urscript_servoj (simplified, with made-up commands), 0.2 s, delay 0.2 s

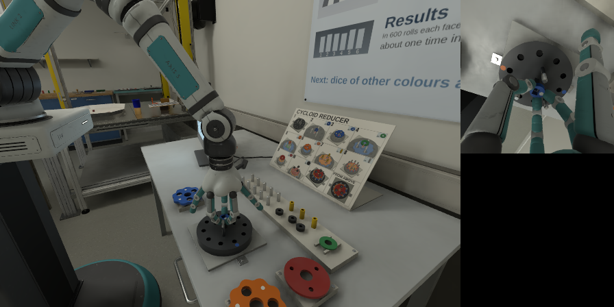R joints 25 49 97 0 34 82, 564 -236 72, 1 -1 -100, -30 -96 0, 20, tips 0 -18 146, 100 -32 140, 11 15 146, -11 14 146, -91 -29 145. Torso joints 671. Base. Camera 464 -688 436, 24 90 -37, 96 -27 -3
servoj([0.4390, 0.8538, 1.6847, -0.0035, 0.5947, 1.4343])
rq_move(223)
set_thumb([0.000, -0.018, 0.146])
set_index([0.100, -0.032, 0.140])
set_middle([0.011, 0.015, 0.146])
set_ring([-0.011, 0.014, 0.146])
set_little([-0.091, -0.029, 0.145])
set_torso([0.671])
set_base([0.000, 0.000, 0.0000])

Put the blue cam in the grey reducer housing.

servoj([0.4393, 0.8628, 1.6804, -0.0031, 0.5892, 1.4344])
rq_move(247)
set_thumb([0.000, 0.003, 0.133])
set_middle([0.000, 0.001, 0.136])
set_ring([0.001, -0.001, 0.135])
set_little([-0.090, -0.029, 0.145])
